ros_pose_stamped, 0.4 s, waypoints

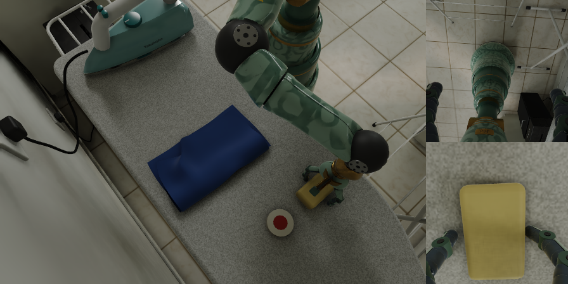R 409 -396 894, 0 -18 -98, -100 -2 0, 53, tips 0 -37 96, 0 27 97. L 357 -25 1144, 0 0 -100, 0 -100 0, 83, tips 0 50 96, 0 -49 97. Camera 383 -651 1533, -27 23 -94, 63 77 1
right_pose: {position: {x: 0.4086, y: -0.3965, z: 0.8942}, orientation: {x: 0.711, y: -0.697, z: 0.065, w: 0.065}}
right_gripper: {position: 0.0534}
right_thumb: {thumb_x: 0.0000, thumb_y: -0.0374, thumb_z: 0.0964}
right_index: {index_x: 0.0000, index_y: 0.0269, index_z: 0.0968}
left_pose: {position: {x: 0.3571, y: -0.0253, z: 1.1436}, orientation: {x: -1.000, y: 0.000, z: 0.001, w: 0.001}}
left_gripper: {position: 0.0832}
left_thumb: {thumb_x: 0.0000, thumb_y: 0.0497, thumb_z: 0.0964}
left_index: {index_x: 0.0000, index_y: -0.0493, index_z: 0.0967}

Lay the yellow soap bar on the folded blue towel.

right_pose: {position: {x: 0.4081, y: -0.3974, z: 0.8936}, orientation: {x: 0.711, y: -0.697, z: 0.065, w: 0.065}}
right_gripper: {position: 0.0460}
right_thumb: {thumb_x: 0.0000, thumb_y: -0.0328, thumb_z: 0.0964}
right_index: {index_x: 0.0000, index_y: 0.0228, index_z: 0.0969}
left_pose: {position: {x: 0.3569, y: -0.0256, z: 1.1435}, orientation: {x: -1.000, y: 0.000, z: 0.001, w: 0.001}}
